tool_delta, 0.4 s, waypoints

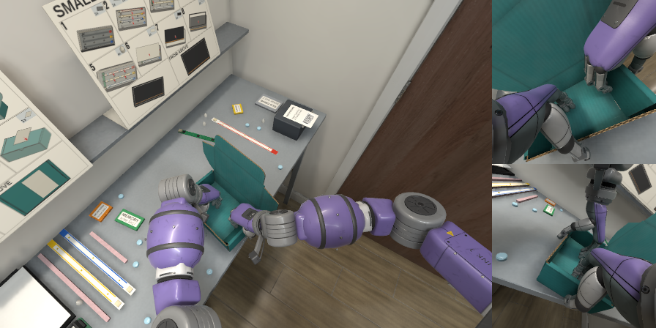R -6 740 259, 0 100 1, -71 -1 70, 32, tips 15 25 124, 21 71 125, 4 72 125, -12 70 122. L -119 741 311, -16 96 -21, -55 -26 -79, 80, tips 15 1 124, 21 -93 126, 4 -95 125, -12 -95 121. Base. Camera 1620, 0 83 56, 100 0 0

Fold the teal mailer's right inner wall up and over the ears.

R499498506500500500491t500505499i500495499m500497500r499499499 L504502520493501501502t500498501i501492499m499498501r500500500 B500500500
